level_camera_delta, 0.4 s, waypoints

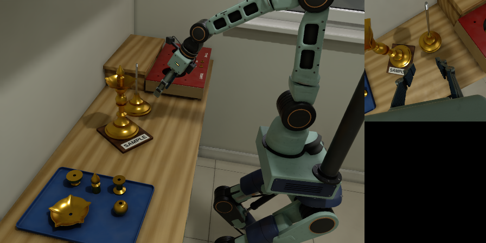R -25 575 1055, -42 89 19, 40 0 92, 67. Base. Camera 739, 5 57 82, 100 -9 0

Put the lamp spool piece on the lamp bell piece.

R526489362499471494497 B500500500
